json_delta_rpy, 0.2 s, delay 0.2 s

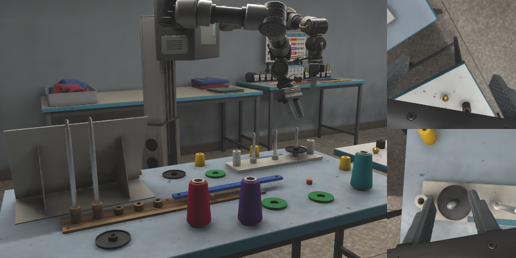R 526 -37 193, 39 -23 -89, -52 -85 -1, 45. L 573 264 273, 0 0 -100, 0 100 0, 110. Camera 649 -1589 485, -34 91 -22, 94 35 -2

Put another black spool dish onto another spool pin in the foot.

{"right": {"position": {"x": -12.9, "y": -43.5, "z": 1.8}, "rotation": {"roll": 0.0, "pitch": 0.1, "yaw": -3.6}}}
